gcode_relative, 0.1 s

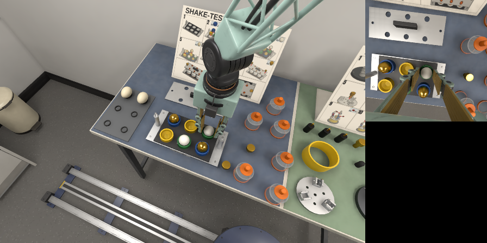R 448 -387 55, 0 0 -100, -100 0 0, 50. Base. Camera 404 -31 680, 20 -47 -86, -92 -39 0

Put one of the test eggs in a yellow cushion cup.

G91 G1 X0.1 Y0.0 Z5.0
